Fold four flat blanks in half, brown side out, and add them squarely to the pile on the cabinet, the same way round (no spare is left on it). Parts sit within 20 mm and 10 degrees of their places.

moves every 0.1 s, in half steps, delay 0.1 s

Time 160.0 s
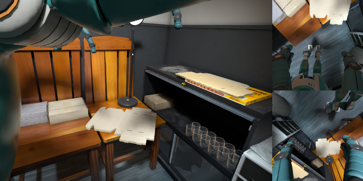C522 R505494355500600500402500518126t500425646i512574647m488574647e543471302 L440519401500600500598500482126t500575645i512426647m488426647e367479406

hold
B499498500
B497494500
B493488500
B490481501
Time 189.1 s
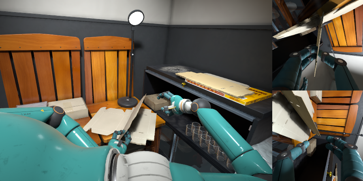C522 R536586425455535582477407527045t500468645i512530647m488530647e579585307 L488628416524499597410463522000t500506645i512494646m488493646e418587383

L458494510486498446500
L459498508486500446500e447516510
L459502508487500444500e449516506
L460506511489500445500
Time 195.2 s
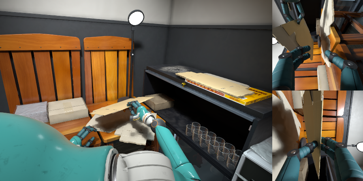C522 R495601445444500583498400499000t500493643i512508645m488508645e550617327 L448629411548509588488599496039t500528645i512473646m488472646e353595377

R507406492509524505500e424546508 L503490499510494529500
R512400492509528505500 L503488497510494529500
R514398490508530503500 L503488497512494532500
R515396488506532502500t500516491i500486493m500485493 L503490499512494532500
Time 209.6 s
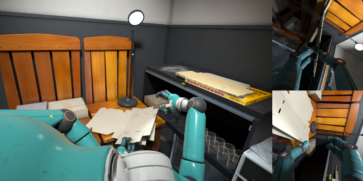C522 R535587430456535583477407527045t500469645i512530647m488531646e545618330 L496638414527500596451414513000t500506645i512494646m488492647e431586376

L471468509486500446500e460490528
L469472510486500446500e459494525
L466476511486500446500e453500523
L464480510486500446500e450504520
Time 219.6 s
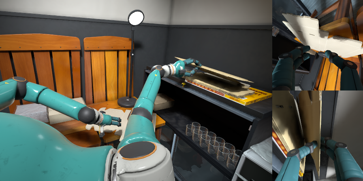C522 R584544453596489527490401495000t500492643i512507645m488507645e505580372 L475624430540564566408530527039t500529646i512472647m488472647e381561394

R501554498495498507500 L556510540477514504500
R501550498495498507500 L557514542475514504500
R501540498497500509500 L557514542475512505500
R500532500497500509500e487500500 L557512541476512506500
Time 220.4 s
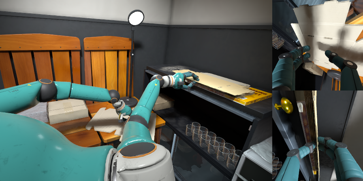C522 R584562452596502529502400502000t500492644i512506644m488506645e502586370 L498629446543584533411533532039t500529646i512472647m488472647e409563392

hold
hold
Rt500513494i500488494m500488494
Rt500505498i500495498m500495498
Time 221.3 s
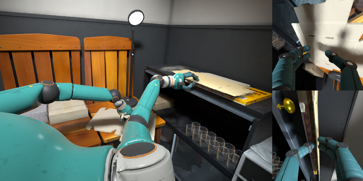C522 R584563452596503529503400502004t500488645i512509645m488509645e502586370 L499629447544584532412534532039t500529646i512472647m488472647e410563391

Rt500485500i500517501m500517501
Rt500487501i500514501m500515501
Ri500509501
hold
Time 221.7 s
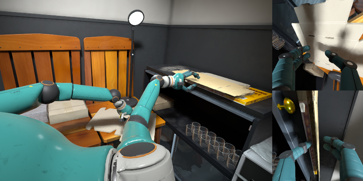C522 R584563452596503529503400502035t500473645i512525646m488525646e502586370 L499629447544584532412534532039t500529646i512472647m488472647e410563391

hold
R496500499t500499500 L500504500
R479498488506500502500 L502526501499498502500
R459496478514500507500 L504552501
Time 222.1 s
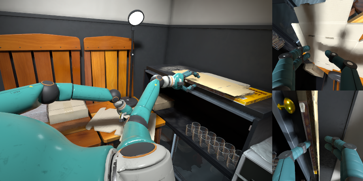C522 R583562452596503529503400501039t500472646i512527647m488527646e502586370 L499630447544584532411534532039t500529646i512472647m488472647e410564391

R456494475534500519500 L503556503500498500500
R469492476552500528500 L501544503
R485494482566500535500 L503530499
R500496487575500540500 L500520496
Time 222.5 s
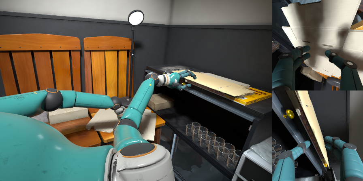C522 R575561446594510532519406471039t500471646i512527647m488527646e493589368 L500641447543584532411534531039t500529646i512472647m488472647e414571389

R508496490576500543500e482486504 L499510491
R507494492578500544500e480486503 L500504489
R507494492578500544500e483492500 L501504485e494490504
R509496493575500540500e485496499 L501502485t500501500
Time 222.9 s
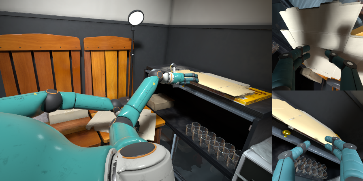C522 R577560445589519541545449427039t500471646i512527647m488527646e488588368 L500643445543584533411533531039t500528645i512472647m488472647e414572389

R507498494546502526500e490496498 L501500485
R503500497516502508500 L502500484
R500500500502500501500 L504500484
L504500484
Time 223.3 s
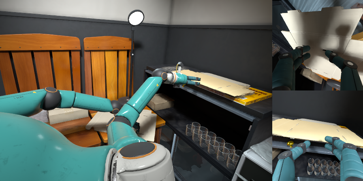C522 R578560444586521546550480416039t500471646i512527647m488527646e486587368 L500643442543584533411533531040t500529645i512472647m488472647e412570390

hold
L501500498
L500500500
hold
R502502501
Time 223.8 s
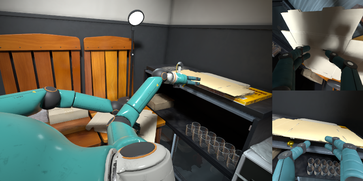C522 R578560444586521546550479416039t500471646i512527647m488527646e486587368 L501643440543584533411533531040t500529645i512472647m488472647e412569390

R512502507 L499494504500502500500
R527502514 L497490508500504500500
R532500516 L497496508
R530500517 L499506504
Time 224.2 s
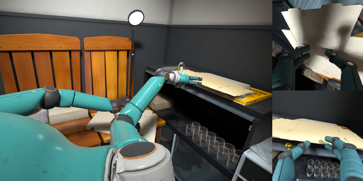C522 R581560446586521546550479416039t500471646i512527647m488527646e489586368 L500642441544584532412533532040t500529645i512472647m488472647e411569390

R525500513 L501506498
R521500512 L502502494
R515500510 L502502490
R511500506 L502500488
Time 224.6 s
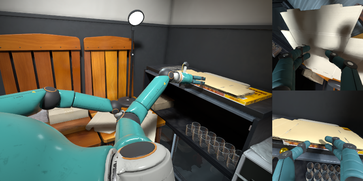C522 R587561449586521546550479416039t500471646i512527647m488527646e495584370 L500643440543584532412533532040t500529645i512472647m488472647e411570390

R496498499 L502500488
R482496491 L502500484
R464494482 L501498485
R455492477 L500498487
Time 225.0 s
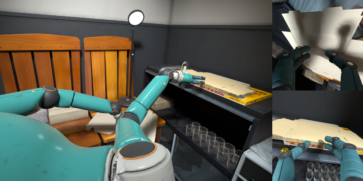C522 R585560448586521546550479416039t500471646i512527647m488527646e494584370 L501643437544584532412533533040t500529645i512472647m488472647e411569391

R468494482
hold
hold
hold
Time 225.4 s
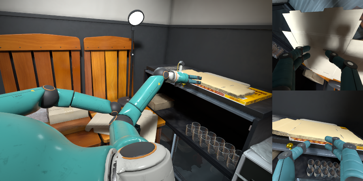C522 R579559445586521546550479416039t500471646i512527647m488527646e488586368 L501643436544584532412533533040t500529645i512472647m488472647e410568391

L497502501
L497502501500502500500
L499502487
L501502468
L504502461e497486503
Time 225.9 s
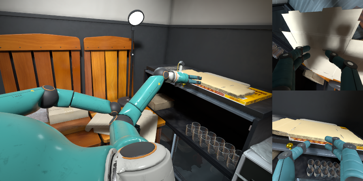C522 R579559445586521546550479416039t500471646i512527647m488527646e488586368 L500643435544584531412533533040t500529645i512472647m488472647e409568391

L506500466
L504500478
hold
hold
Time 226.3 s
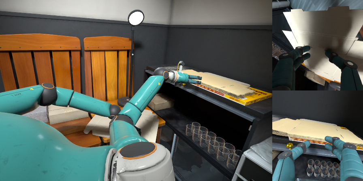C522 R579559445586521546550479416039t500471646i512527647m488527646e488586368 L501643428544584532412533533040t500529645i512472647m488472647e409566392

hold
R494504498495490492500 L500484500
R487508495490478481500 L499470497502502501500
R482514491486466474500 L497474486511506510500
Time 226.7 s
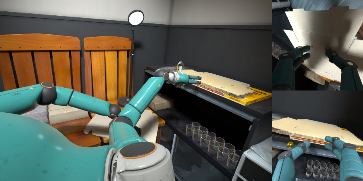C522 R578560445584518550554474420039t500471646i512527647m488527646e488587368 L501641428544584531412533534040t500529645i512472647m488472647e408565392

R483516487484460468500 L493488472524510522500
R481516487482460468500 L491494456536514530500
R481514489481460465500 L487494448542518537500
R480514490481458465500 L486492446545520540500e556460480
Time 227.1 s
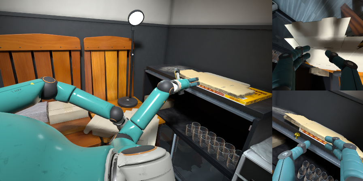C522 R574563443570508571565452442039t500471646i512527647m488527646e489601361 L499638421532583546412509546040t500529645i512472647m488472647e411559391

R483514489482456468500 L486490446547520541500
R482514491482456468500 L485490448547518541500
R480514490481456465500 L485494448545518540500
R480516490481456465500 L487498448545520540500
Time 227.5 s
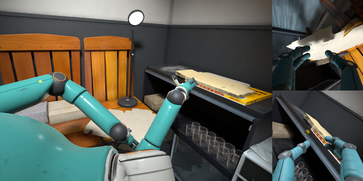C522 R569566441545504589563428472039t500471646i512527647m488527646e506616351 L495635410517570569424465554040t500529645i512472647m488472647e424552386

R482516491482456468500 L490502452547520541500e577504448
R483516489482456468500 L492508459547518541500e577518441
R481516487483456466500 L496514464546518538500e572532437
R477518487483456466500 L502524473545518540500
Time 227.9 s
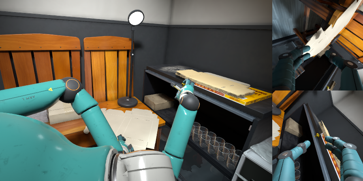C522 R563569438515509598546411501039t500471646i512527647m488527646e527621340 L493636400511546588449427545040t500529645i512472647m488472647e441553375

R474520488484456468500 L509530482547518541500e546568445
R472522490485456467500 L517538494547520541500e524594458
R468524488487456467500 L521544506544520538500e503606469
R461530485488456468500 L523544519541518534500e491602473
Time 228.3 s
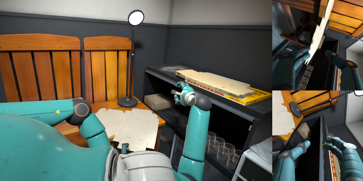C522 R556574436487520597518404523039t500471646i512527647m488527646e544618332 L496642398515517597480404519040t500529645i512472647m488472647e451568363

R454534481490454469500 L525540531534516530500e484590479
R446538478495456473500 L520526537521510518500e481558495
R440540478498460478500 L514512543e479532509
R447534481500468483500 L509504540e482516513
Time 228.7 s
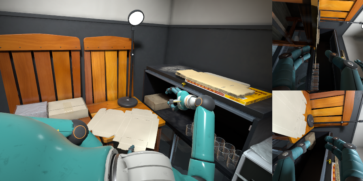C522 R544582431462531587487405529039t500471646i512527647m488527646e552615328 L501649404523499597499400499040t500529645i512472647m488472647e448587359

R463526484500476487500 L507502528e486510510
R479516492500486494500 L503502514
R494504498
hold
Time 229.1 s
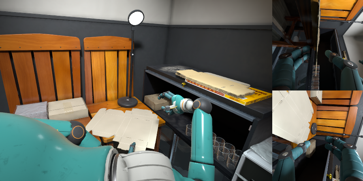C522 R537587428452535580476406525039t500471646i512527647m488527646e552616326 L502649409523499597499400499040t500529645i512472647m488472647e445589361

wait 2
Rt500497500i500503500m500503500 Lt500496500i500504500m500505500
Lt500495500i500505500m500506500
Li500505500m500506500
Lt500495500i500505500m500506500
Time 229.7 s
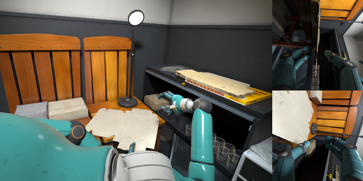C522 R537587428452534580476406526043t500469646i512529647m488529646e552616326 L502649409523499597499400499034t500526645i512475647m488476647e445589361

Lt500496500i500505500m500506500
Lt500496500i500505500m500506500
Lt500496500i500505500m500506500
Lt500496500i500505500m500506500
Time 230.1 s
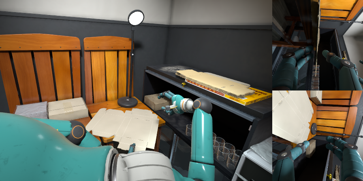C522 R537587428452534580476406526045t500468646i512530647m488530646e552616326 L502649409523499597499400499022t500521645i512481647m488483647e445589361

Lt500496500i500505500m500506499
Lt500496500i500505500m500506499
Lt500496500i500505500m500506500
Lt500496500i500505500
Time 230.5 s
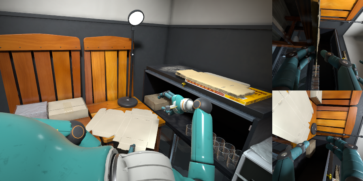C522 R537587428452534580476406526045t500468646i512530647m488530646e552616326 L502649409523499597499400499011t500516645i512486647m488489646e445589361

Lt500496500i500505500m500505500
Lt500496500i500505500
Lt500496501i500505500
Lt500498500
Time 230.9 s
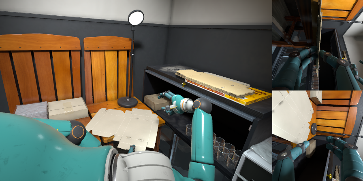C522 R537587428452534580476406526045t500468646i512530647m488530646e552616326 L502649409523499597499400500001t500511645i512492647m488494647e445589361

Lt500493496i500506497m500508496
Lt500485491i500512493m500515492
L500498500t500479488i500516491m500519490
L500490500497500486500e491498512
